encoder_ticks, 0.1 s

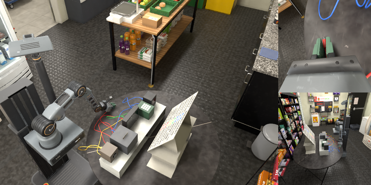R joints -91 67 96 -160 41 -7, 89 591 23, 20 82 -53, 97 -24 0, 12. Torso joints 520. Base. Camera 1055 -322 1535, -42 56 -72, 79 61 1
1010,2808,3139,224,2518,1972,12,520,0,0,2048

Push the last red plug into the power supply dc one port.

1010,2783,3161,225,2515,1971,0,520,0,0,2048
